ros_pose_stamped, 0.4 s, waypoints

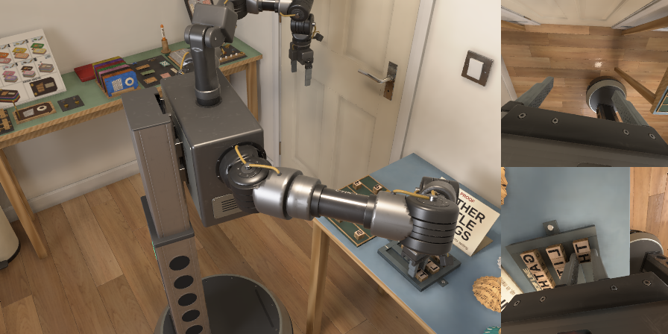R 493 -396 24, 0 0 -100, -98 -20 0, 23. L 524 426 225, 0 0 -100, 0 -100 0, 110. Base. Camera -189 -1001 1070, 25 73 -63, 93 -36 -4
right_pose: {position: {x: 0.4932, y: -0.3958, z: 0.0245}, orientation: {x: 0.773, y: -0.634, z: 0.001, w: 0.000}}
right_gripper: {position: 0.0229}
left_pose: {position: {x: 0.5242, y: 0.4262, z: 0.2250}, orientation: {x: 1.000, y: 0.000, z: 0.000, w: 0.000}}
left_gripper: {position: 0.1100}
base: {forward: 0.0000, left: 0.0000, turn_left: 0.000}

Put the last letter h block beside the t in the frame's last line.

right_pose: {position: {x: 0.4935, y: -0.3964, z: 0.0248}, orientation: {x: 0.773, y: -0.635, z: -0.002, w: 0.000}}
right_gripper: {position: 0.0369}
left_pose: {position: {x: 0.5231, y: 0.4270, z: 0.2256}, orientation: {x: 1.000, y: 0.000, z: 0.000, w: 0.000}}
base: {forward: -0.0002, left: 0.0000, turn_left: 0.001}
